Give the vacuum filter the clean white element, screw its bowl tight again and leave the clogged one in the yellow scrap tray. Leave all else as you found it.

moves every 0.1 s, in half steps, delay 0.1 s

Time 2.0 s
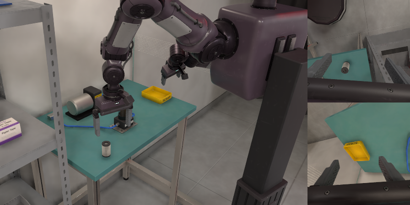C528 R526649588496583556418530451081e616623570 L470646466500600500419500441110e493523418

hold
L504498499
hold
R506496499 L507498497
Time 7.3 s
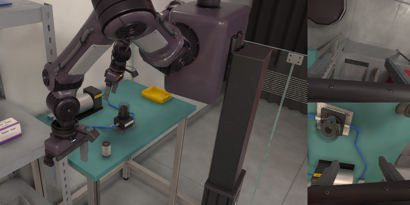C528 R457659557479598499469493405081e528567599 L446646410500600500451500413110e487523376

R561486544499524473500e505474505
R543488529499518482500e504482503
R525494517500510490500e500492500
R511498506e496494499
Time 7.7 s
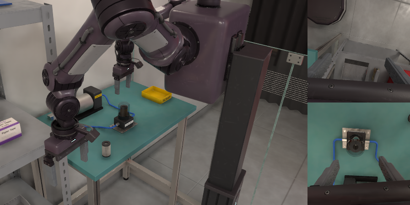C528 R469656567498600500451499413081e531560601 L446646410500600500451500413110e487523376

Re496496499
hold
hold
hold
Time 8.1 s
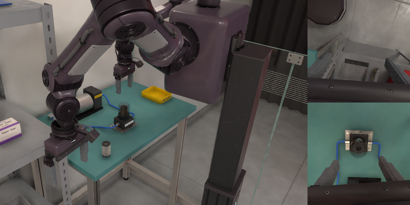C528 R470656568500600500450500413081e531560601 L446646410500600500451500413110e487523376

hold
hold
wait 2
R502518500500506500500
R502540500500512500500
